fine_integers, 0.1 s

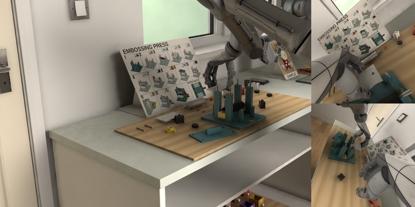R 566 -262 956, 0 0 -100, 50 86 0, 30, tips 15 27 134, 25 74 135, 7 74 135, -11 75 131. L 618 6 891, 0 0 -100, -100 0 0, 51, tips 13 -16 134, 25 -83 136, 6 -84 135, -12 -83 131. Base. Camera -282 1229 1281, 69 -67 -29, -70 -71 -3
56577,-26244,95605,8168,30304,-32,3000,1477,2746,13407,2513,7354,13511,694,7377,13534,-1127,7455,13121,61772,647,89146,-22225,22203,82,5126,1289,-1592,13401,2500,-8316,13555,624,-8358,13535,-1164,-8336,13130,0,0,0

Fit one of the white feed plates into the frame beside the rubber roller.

56569,-26192,95653,8163,30306,-26,3009,1463,2724,13407,2464,7362,13513,692,7450,13531,-1125,7458,13117,61739,668,85699,-22236,22234,5,3654,1289,-3189,13196,2465,-7480,13465,609,-7841,13434,-1158,-8137,13140,5,-2,-3
